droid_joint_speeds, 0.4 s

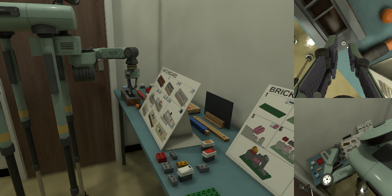R joints -91 98 77 140 75 92 73, 511 101 855, 0 0 -100, 84 -54 0, 17. Torso joints 601. Base. Camera 255 -994 1184, 29 90 -32, 95 -31 -1

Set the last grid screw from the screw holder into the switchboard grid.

[-0.20, -0.02, 0.07, -0.48, 0.08, 0.10, 0.28, 0.82, 0.000, 0.000, 0.000, 0.000]
